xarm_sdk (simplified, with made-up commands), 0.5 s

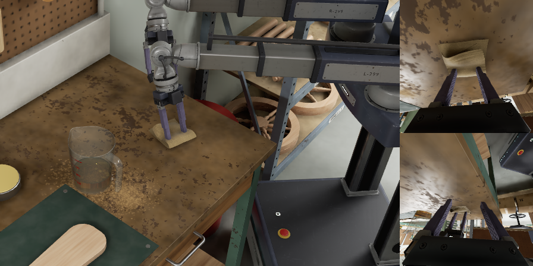R 696 -47 60, -8 64 -77, -99 -16 -3, 70. L 681 173 21, -20 31 -93, -86 -51 1, 46. Camera 949 1610 1287, -17 -74 -65, -98 15 9
right.set_servo_cartesian([696.5, -46.9, 59.7, -177.7, 40.0, -79.5])
right.set_gripper_position(746)
left.set_servo_cartesian([681.3, 173.5, 20.8, 179.3, 21.7, -59.7])
left.set_gripper_position(491)

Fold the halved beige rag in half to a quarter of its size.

right.set_servo_cartesian([696.8, -47.0, 59.6, -177.7, 40.0, -79.5])
left.set_servo_cartesian([684.2, 168.4, 21.5, 179.7, 22.3, -60.0])
